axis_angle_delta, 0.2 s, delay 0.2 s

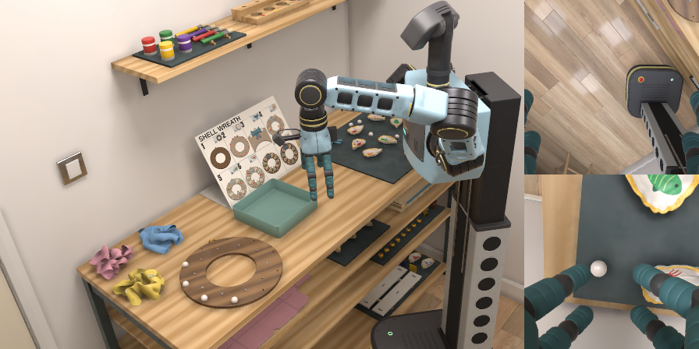R -218 -652 90, -8 -11 -99, 79 -61 1, 30, tips 19 -23 131, 19 23 131, -19 23 131, -19 -23 131. L 451 356 525, 0 0 -100, 0 -100 0, 112, tips 19 66 131, 19 -66 131, -19 -66 131, -19 66 131. Base. Camera 599 1471 1242, -2 -85 -53, -99 9 -10

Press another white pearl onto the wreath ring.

right position: -2.6 -1.0 -2.4; rotation: -0.05 0.10 -0.99 3.5; thumb: 0.0 -0.1 0.0; index: 0.0 0.0 0.0; middle: 0.0 0.0 0.0; ring: 0.0 0.0 0.0
left position: 0.0 0.0 0.0
base: 0.0 0.0 0.0
